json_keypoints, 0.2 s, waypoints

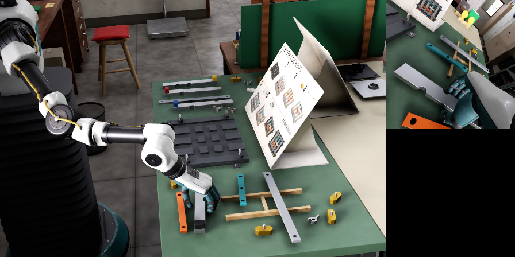R 495 -663 15, 0 0 -100, 97 -25 0, 41, tips 15 19 124, 21 74 125, 4 74 125, -12 75 122, -27 78 109. Base. Camera 282 -1669 877, 17 84 -51, 97 -23 -5
{"arm": {"points": [495.2, -662.8, 134.7, 465.9, -655.2, 14.6, 524.6, -670.2, 14.7], "thumb": [15.1, 18.9, 124.2], "index": [21.0, 74.4, 125.2], "middle": [4.1, 74.4, 125.2], "ring": [-12.4, 75.2, 121.8], "little": [-27.3, 77.5, 109.4]}, "base": [0.0, 0.0, 0.000]}

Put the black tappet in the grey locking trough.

{"arm": {"points": [495.2, -662.6, 134.7, 468.4, -655.8, 14.7, 522.4, -669.5, 14.8], "thumb": [15.1, 23.9, 124.2], "index": [21.0, 70.4, 125.2], "middle": [4.1, 69.4, 125.2], "ring": [-12.4, 70.2, 121.8], "little": [-27.3, 73.5, 109.4]}, "base": [-0.1, 0.1, 0.000]}
